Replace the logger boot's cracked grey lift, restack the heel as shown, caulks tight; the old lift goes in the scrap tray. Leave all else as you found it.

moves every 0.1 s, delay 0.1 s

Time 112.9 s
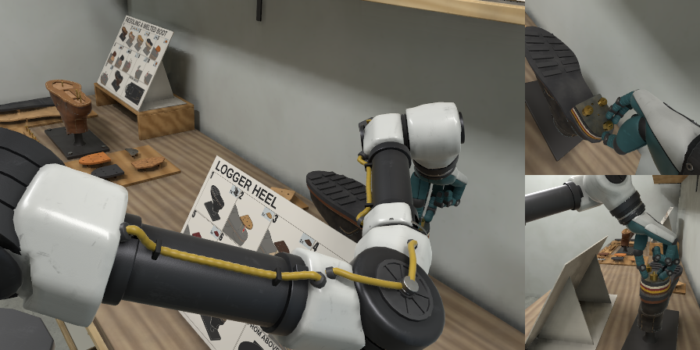C526 R576606423500600500563500578022t516528624i524566625m506565625r490540563l479539557e530577330

R499499500500557500500i500499500r500500502
R498499500499558501500l500500501
R497499500499555501500
R496499500498553500500
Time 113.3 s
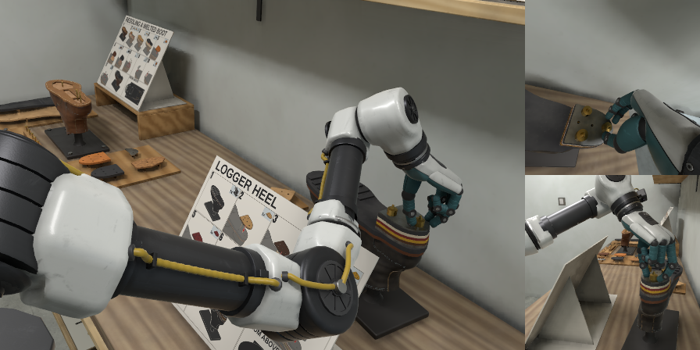C526 R576606423499600502599501511021t515529625i524565626m506565625r490540566l479539559e517590351

R496499500498549500500
R496498500499542500500
R497498499499531500500
R497498498499516500500
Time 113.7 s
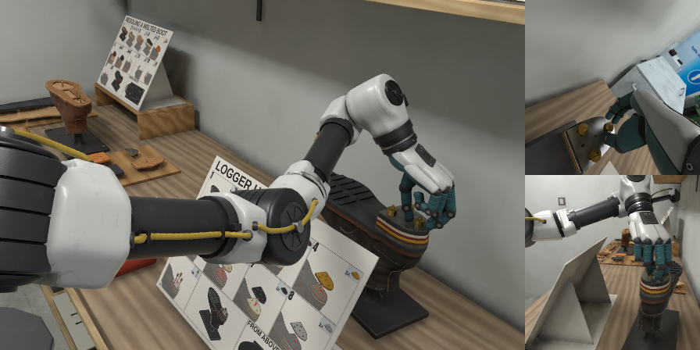C526 R576606423500600501586501448021t515529625i524565626m506565625r490540566l479539560e505582373

R497498498499505500500
hold
hold
R499498499500499500500t500506500i500495500m500495500
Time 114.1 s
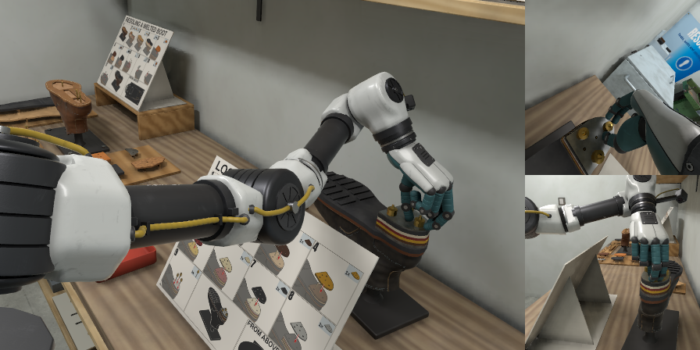C526 R576606423500600500581500441021t515529625i524565626m506565625r490540566l479539560e503577378

R499498499500498500500i500494500
R498498499500497500500t500506500i500494500m500495500
R498498498500497500500t500502500i500499500m500499500
R498498498500495500500t500506498i499497499m500498499r500500499l500500499
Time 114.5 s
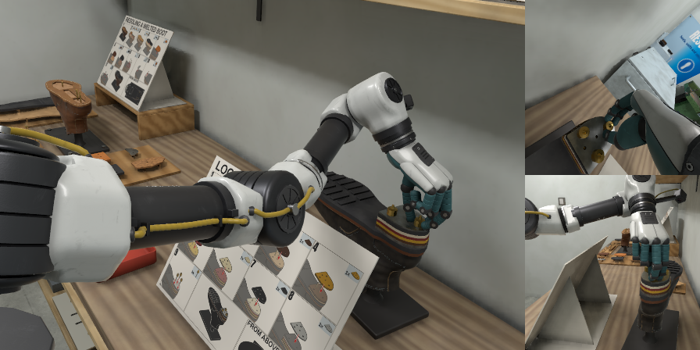C526 R576606423500600500582500443012t515533625i524560626m506560625r490540566l479539560e504577377

R498498498501492500500t501511496i499495498m500496498r500500497l501500497
R499498498501482500500t501514495i499493497m500495497
R499498498500470500500r500500497l501501497
R499497498500458500500t500513496i499493498m500495498r500500497l501500497
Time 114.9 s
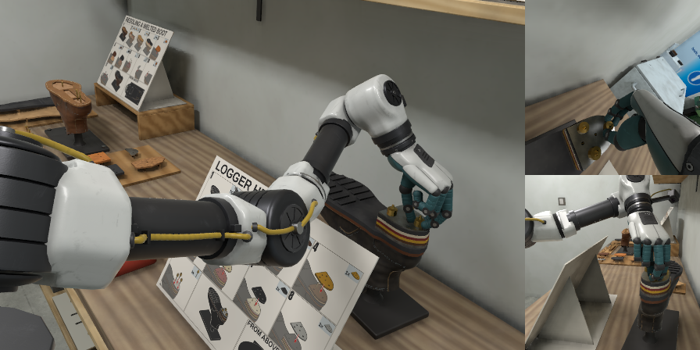C526 R575607423500600500591501459010t516534624i524559625m506559624r490540563l479539557e505582373

R500497498500450500500
R500497498501446500500r500500497l500500498
R500497499501444500500l500500498
R499498499500444500500r500501497
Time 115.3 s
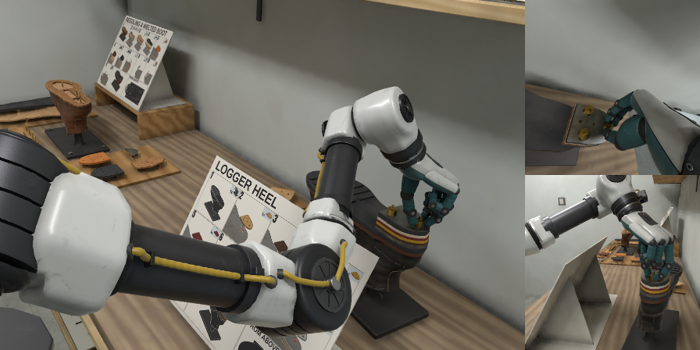C526 R576606423500600500596500528008t516535624i524558625m507558624r490540560l479539554e515590353

R498498499500445500500t500513496i498494498l500501498
R498498499501449500500
R498498499501455501500
R499498500501458501500r499501499l500501499
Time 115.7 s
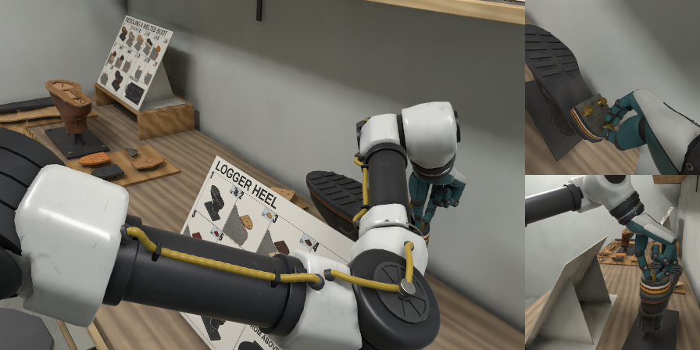C526 R576606422500600499552500585009t515535624i524560626m506560625r490541558l479540552e530578331

R499498500501459501500
R499498499501460500500
R499499499500463500500t501512496r500501499l500501500
R499499499500466500500
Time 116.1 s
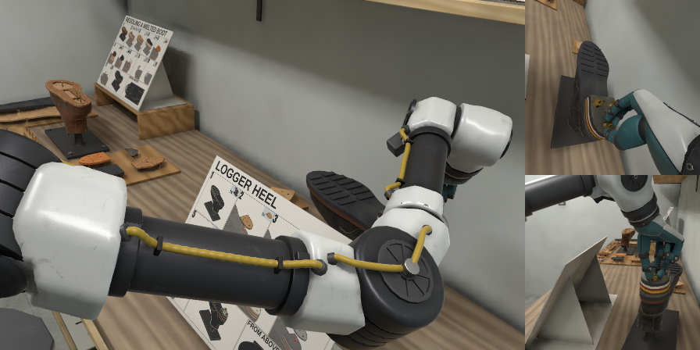C526 R576606423500600500498500600010t515535624i524560626m506560625r490542557l479541551e531573334

R498498500500472500500
R497498500500484500500
hold
hold
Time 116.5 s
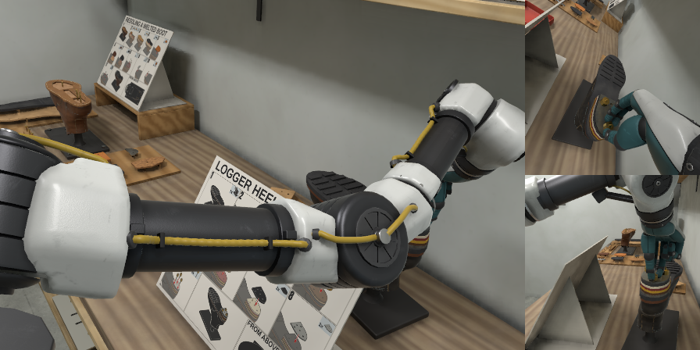C526 R576606423499600500467500594010t516534624i524559625m506559625r490542556l478542551e527571350

R498498498500513499500t500511497i499494498m500496499
R498498498500525499500t500505499i500498500m500498500
R498498498500533499500t500499500i500501500m500501500
R499499499500536500500t501497500i500503500m500502500
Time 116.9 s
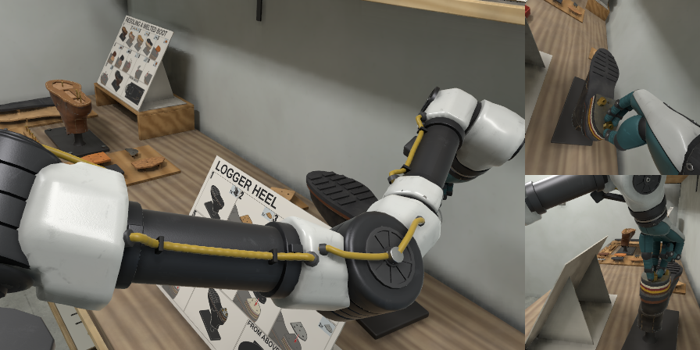C526 R576606423500600499489501599011t515534625i524559626m507560625r490542556l478542551e529573342

R498499500501538500500t501495500i499505500m500504500
R498498500501540500500m500503500
R497498500501541500500i500503500r500500501l500500501
R498498500500543500500r500500503l501498503
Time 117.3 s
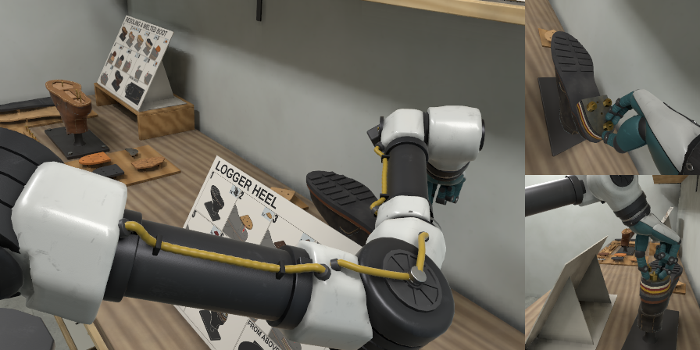C526 R576606423500600500542500591020t516529625i524564626m507564625r490542556l478542551e531574330

R499499500500548500500t499500500m500501500r500499503l500499503
R499498500500553500500r500498507l501498505
R499499500500557501500l500499503
R498499500499557501500l500500503
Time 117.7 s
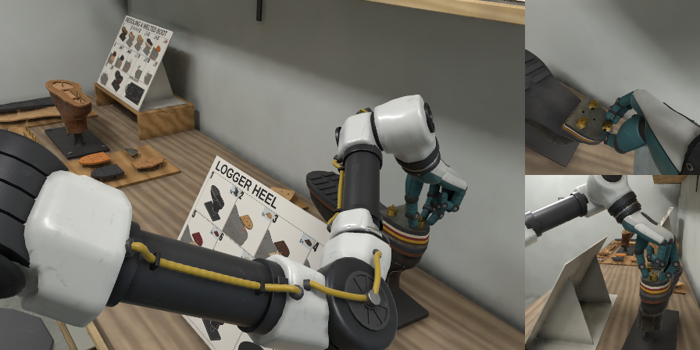C526 R576606423500600501590500544021t515529625i524565626m507565625r490540562l479540556e524586340

R496499500499556500500r500500502l500500502
R496498500498553500500r500500502
R496498499498546500500
R497498499499540500500l500500501
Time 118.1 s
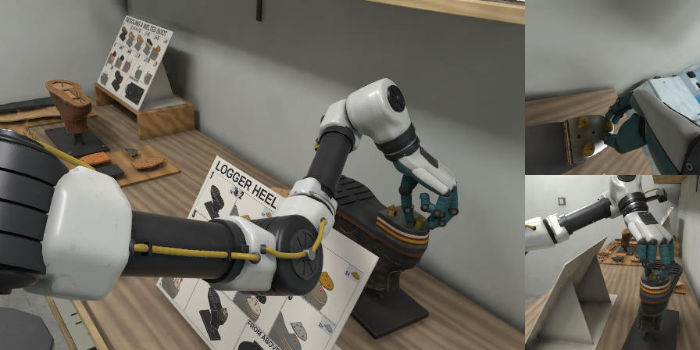C526 R576606423500600501595501469021t515529625i524565626m507565625r490540565l478539558e509587365

R497498499499527500500
hold
hold
R498498498500500500500
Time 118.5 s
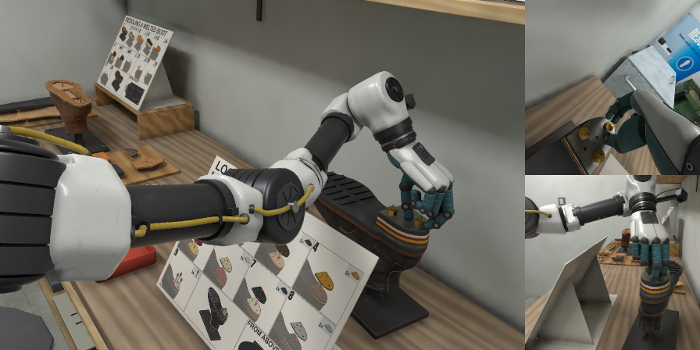C526 R576606423500600500581500441021t515529625i524565626m507565625r490540566l478540559e504577378

hold
Rt500506500i500494500m500495500
R499498499500499500500
R499498498500498500500t500506500i500494500m500495500
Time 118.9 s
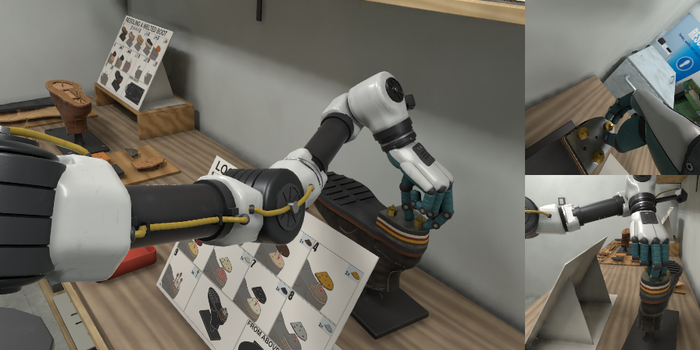C526 R576606423500600500581500441016t515531625i524562626m507562625r490540566l478540559e503577378

R499498498500497500500t501502499i499498499m500500499
R499498498500497500500t501507498i499497499m500498499r500500499
R499498498500495500500t501512496i499495498m499496498r500500497l501500497
R498498498500490500500t501511497
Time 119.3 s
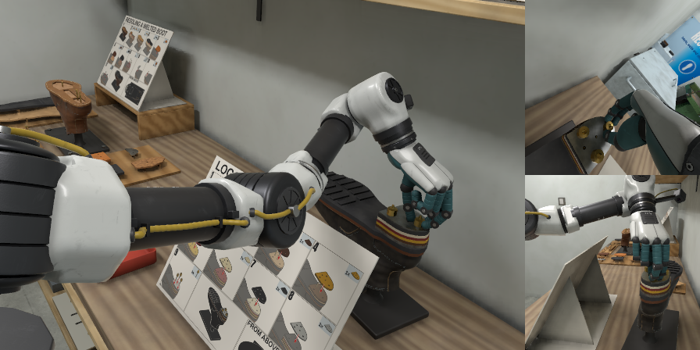C526 R576606423499600500583500445012t515533625i524559625m507560625r490540566l478540559e504578377

R499498498500480500500t501510497i499496499m500498499r500500497
R499498498501468500500t501510497m500497499r500500497l501501498
R499497498501456500500t500512496i499495498l501501498
R500498498500448500500i499494498r500500497l500500498
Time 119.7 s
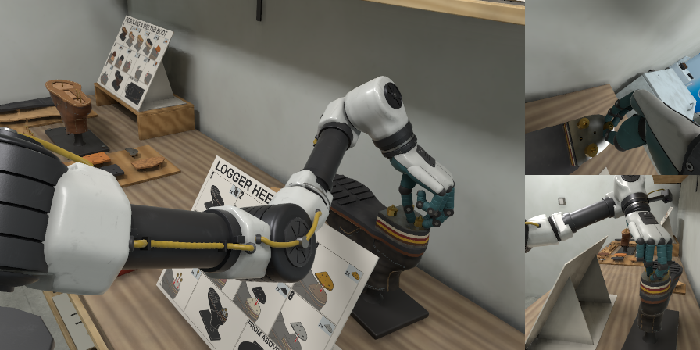C526 R576606423499600500597501475011t516534624i524559626m506559625r490540562l479540555e507585369

R500498498500445499500m500497498r500500497l500500498
R500498498501444500500i499495498l500500498
R499498498501444500500r500501497l500501498
R499498499500446501500
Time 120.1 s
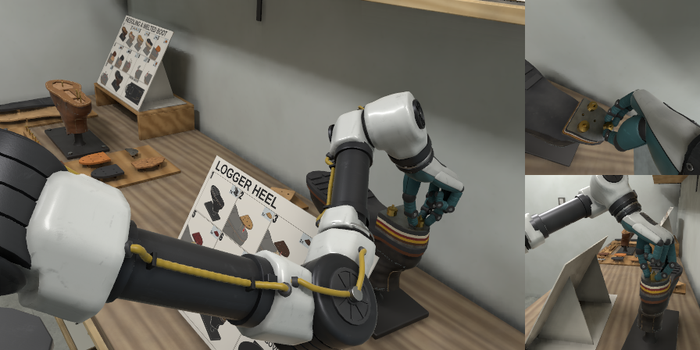C526 R576606423500600500587500549010t516534624i524559625m506559624r490540559l479540553e521588345

R499498499500450500500
R499498500501456501500
R499498500501458501500t498511497i499494498m500496499r499501499l500501499
R499498500501460501500
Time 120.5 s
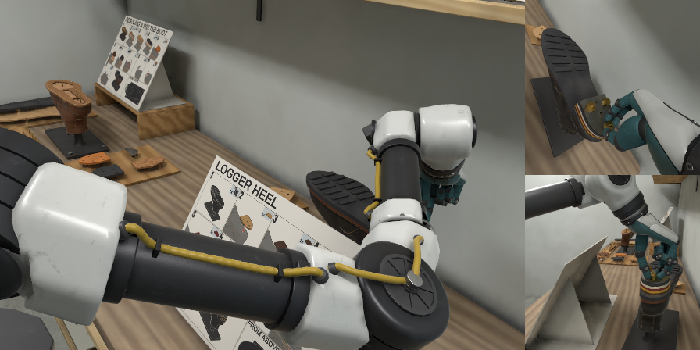C526 R576606423500600499537501593010t516535624i524560625m506560624r490541557l478541552e531575330

R499498500501461500500
R499498499501464500500r500502499
R499498499501467500500
R498499500500474500500
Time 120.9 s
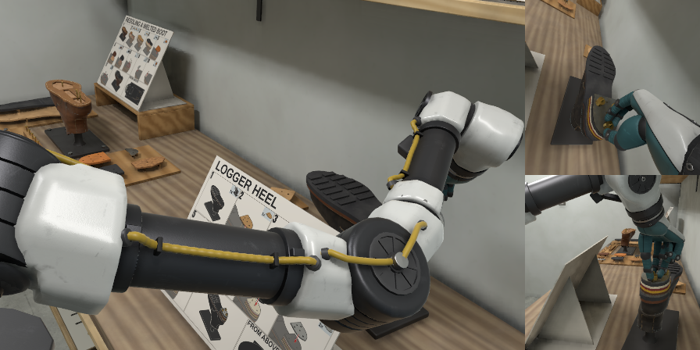C526 R576606423500600500485500599010t515535624i524560625m506560625r490542556l478542551e529574340

R498499500500486500500
hold
hold
hold
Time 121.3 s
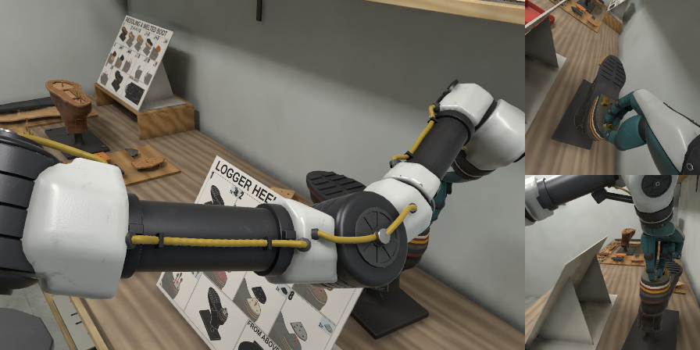C526 R576606423500600500467499594010t515534624i524559625m506559624r490543555l478542551e527571350

R499498499499513500500t499506498i499497499m500498499
R499498499499525500500t500501500i500499500m500499500
R499498498500533500500t500498500i500502500m500502500
R499498499500537500500t500496500i500504500m500504500
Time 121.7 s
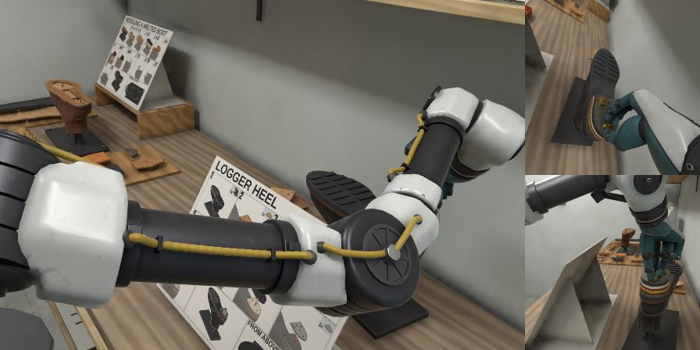C526 R576606423500600499487501599012t515533625i524560625m506560625r490543555l478542551e528573344

R498499499501539500500
R497499500501541500500i500502500m500502500
R497498500501541500500i500501500r500498502l500499502
R497498500500543500500m500501500r500499504l500499503
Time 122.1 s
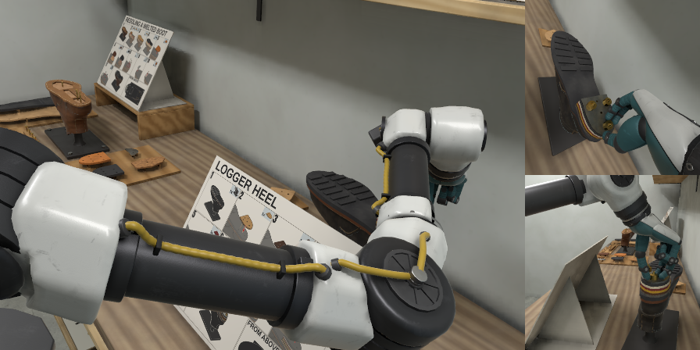C526 R576606423500600500542500591019t514530624i524564625m506563625r490543556l478542551e532573330

R498499500500548500500r500498507l501498506
R499499500500554500500i499501500r500499506l501499503
R499499500500557500500m500501501r500499503
R498499500499556500500r500500502l500500502
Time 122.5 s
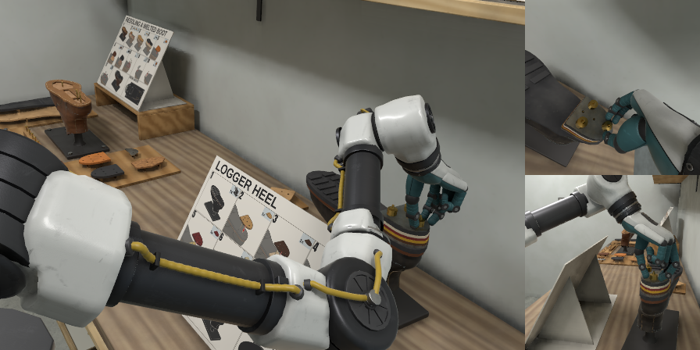C526 R576606422500600501590500543019t515530624i524564625m506564625r490541563l479540556e524586340

R497499500498554500500r500500502
R496498500498553500500t501500500
R496498500499547500500r500500502l500500501
R497499500499540500500
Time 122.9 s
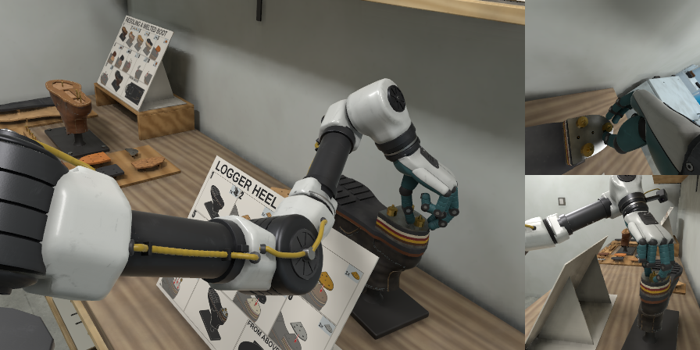C526 R576606423500600501595500469021t514529625i523565625m506565626r490541565l478540558e509587366

R497499499499526500500l500500501
R497498499499512500500
Rl501499501
hold
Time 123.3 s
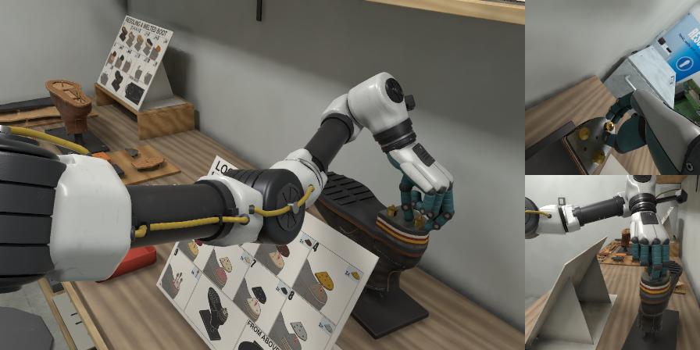C526 R576607423500600500581500441021t515529625i523565625m506565626r490541566l478540559e504577378

hold
R498498499500499500500t500505500i500496500m500494500
R498498499500498500500
R498498499500497500500t500505500i500496500m500494500
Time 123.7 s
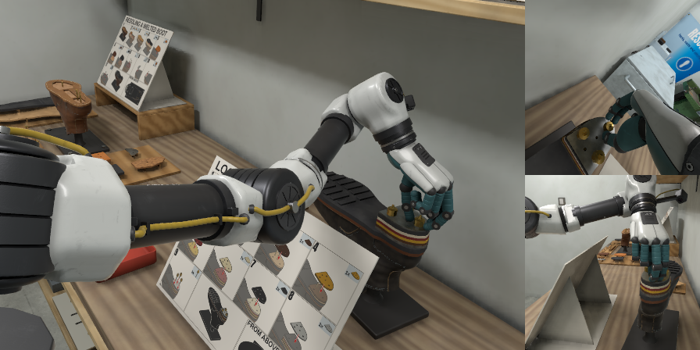C526 R576606423500600500581500442017t515531625i523563625m506562626r490540566l479539559e503577378

R498498498500497500500t500505500i500496501m500496500
R499498498500495500500t500501499i500499500m500499499
R499498498500492500500t500507498i500497499m500496498r500500499
R499498499501482500500t501511497i499495498m500494498r500500497l500500497
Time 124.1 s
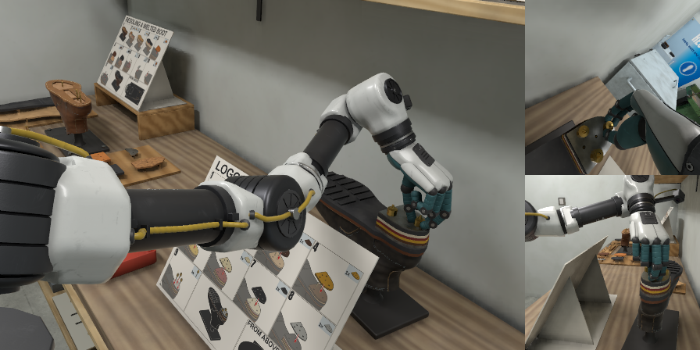C526 R576606423500600500585500447010t515534625i523560626m506558625r490541566l479539559e504578377

R499498499501470500500
R499498498501458500500r500500497l501500497
R500498499500450500500t501512496m499494497r500500497l501501498
R500498499500446500500t500513496i499495498m499494497l501501498
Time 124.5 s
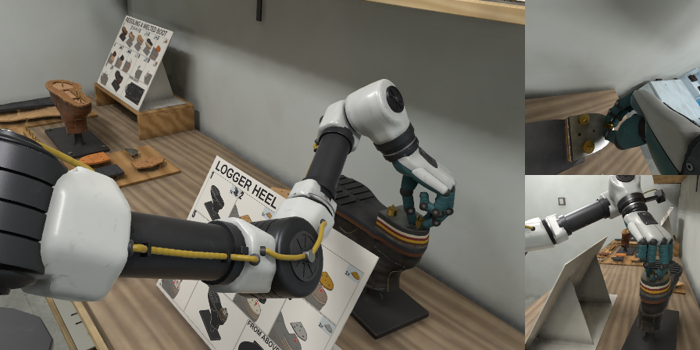C526 R576606423500600500599500489008t516535625i523559625m507557626r490540562l479539556e509588365

R499498499500444500500r500500497l500500498
R499498499500444500500l500500498
R498498499501446500500t499515495r500501497l500500498
R498498499501450501500i499494498l500501498
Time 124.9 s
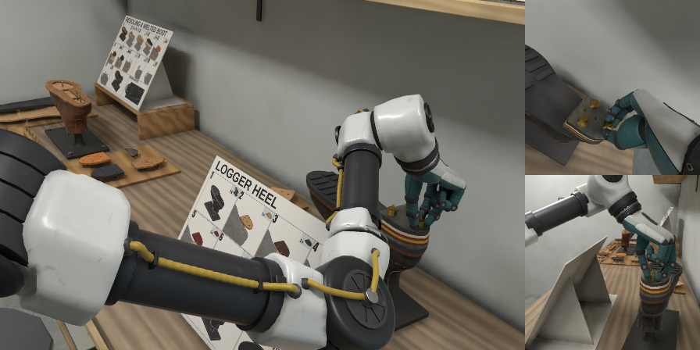C526 R576606423500600499578500562009t517534625i523560625m506557625r490540559l479540554e524586340

R498498499501454501500t498515495i499493498r500501498
R498498500501457501500m500492497l500501499
R499498500501460501500r499501498l500501499
R499498500500461500500
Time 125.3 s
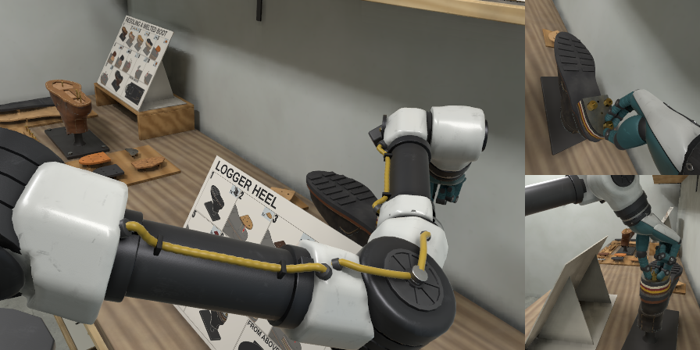C526 R576606423500600500525500597009t515535624i524560625m506558626r490541557l479541552e532573330

R499498499500463500500
R498498499500466500500
R497498499501472500500
R497498499500484500500
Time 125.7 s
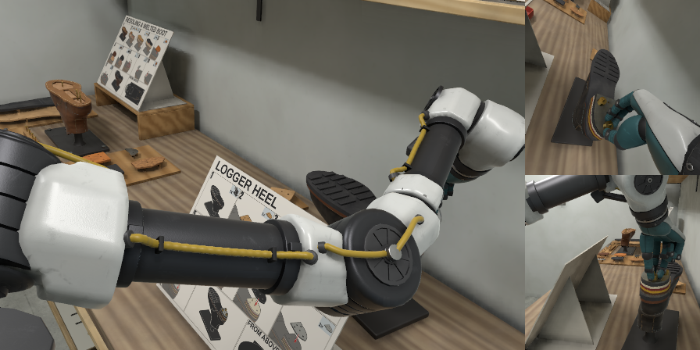C526 R576606423500600500476500597009t515535625i524560625m506558626r490542556l478541551e528573344

hold
hold
R497498498500500499500
hold
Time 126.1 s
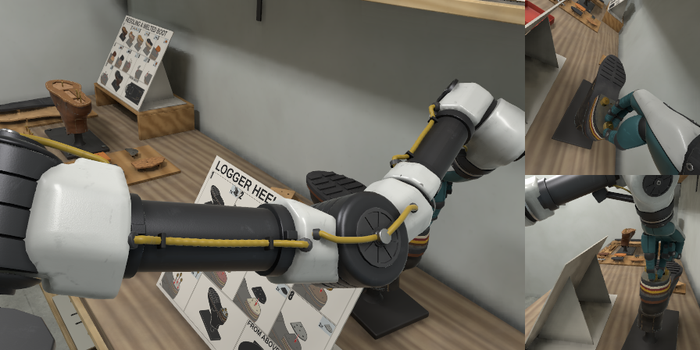C526 R576606423499600500467500595009t515534625i524559625m506558626r490542556l478541551e527571350

hold
R498498498500513500500t499512496i499495498m500493497r500501500
R498498498500525500500t500505499i500498500m500497499
R498498498500533500500t500499500i500501500m500501500r500499500
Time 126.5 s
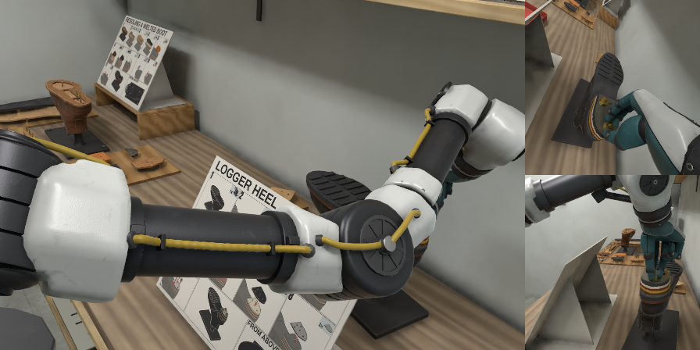C526 R576606423500600500477500597009t514534625i524559625m506558626r490542556l478541551e527572347

R498498498500536500500t501497500i500503500m500503500r500499500
R498498499500539500500t501496500i500505500m500504500
R498498499501540500500t501495500i500506500m500506499r500500503l500499501
R498499499501541500500t500497500i500504500m500505499r500499504l500498505
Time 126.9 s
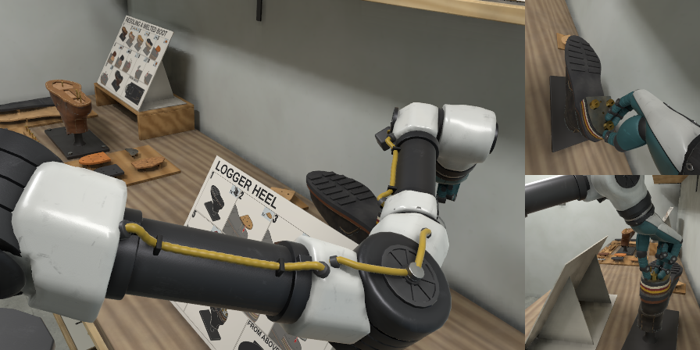C526 R576606423500600499528501596017t515530625i524563626m506562626r490542556l478541551e531573332

R498499499500542500500i500501500m501503499r500499507
R499499500500548500500t500501500i500499500m501500500
R499498501500554500500r500500504l501500502
R499499501500557500500m500499500r500500502l501500502
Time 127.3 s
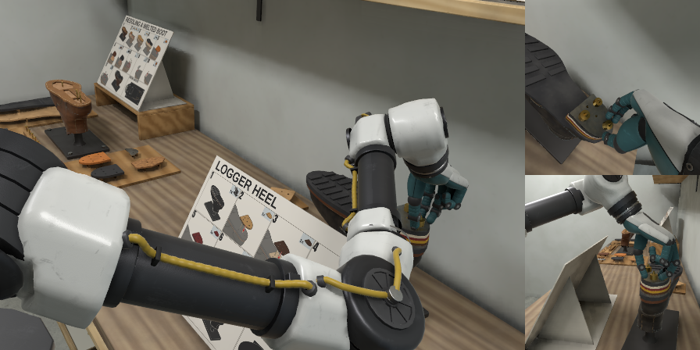C526 R576606422499600501580500561022t515529625i524565626m507566625r490540563l478539556e528581334

R497499501499557500500r500500502
R496499501498556500500l500500502
R496498500498553500500r500500501
R496498500499546500500
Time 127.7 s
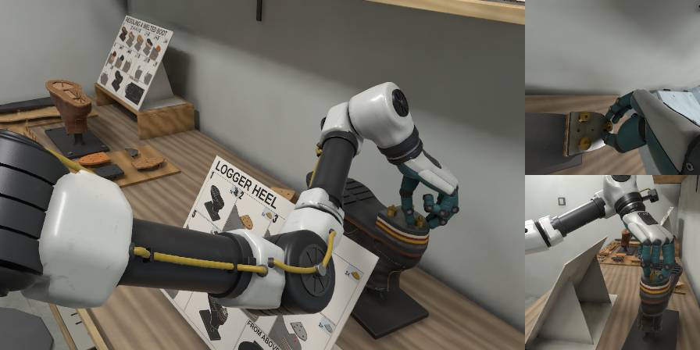C526 R576606423500600501599501486021t515529625i524565625m506565625r490540565l479539558e512589360

R497498499499540500500
R498498498499526500500
R498497498499512500500
hold
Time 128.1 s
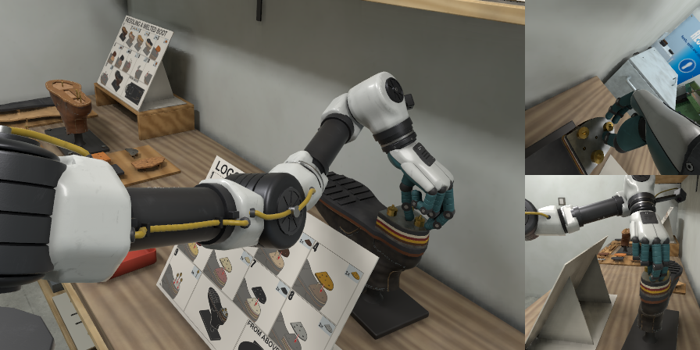C526 R576606423500600501581500442021t515529625i524565625m506565625r490540566l478539559e504578377

hold
R498498499
R498498499500499500500t500506500i500495500m500495500
R498498499500498500500
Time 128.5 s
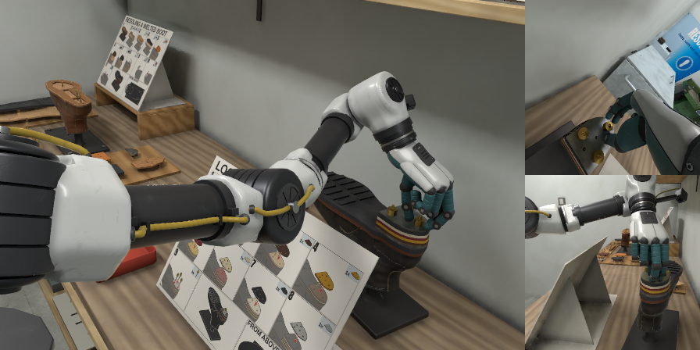C526 R576606423500600500581500441020t515529625i524565625m506565625r490540566l478539559e503577378

R499498499500498500500t500506500i500494500m500495500
R499498498500498500500t500503499i500499500m500499500
R499498498500497500500t501508498i499497499m500498499r500500499
R499498498500495500500t502513496i499495498m500496498r500500497l501500498
